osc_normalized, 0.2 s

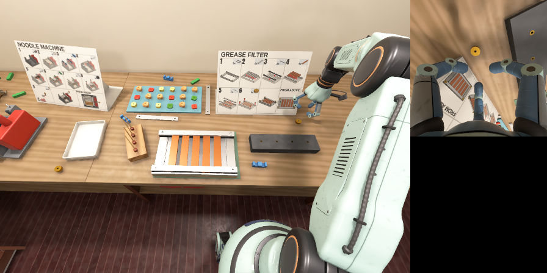R 567 -252 99, -1 0 -100, -56 83 1, 42, tips 0 -29 133, 25 14 133, -25 14 133. Base. Head 0 57. Camera 38 210 696, 54 0 -84, 0 -100 0

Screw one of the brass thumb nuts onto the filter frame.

[0.027, -0.072, -0.124, -0.003, -0.001, 0.106, 0.41, 0.000, 0.000, 0.000, 0.000, 0.000, 0.000, 0.000, 0.000, 0.000, 0.000, 0.000, 0.000, 0.000, 0.000]
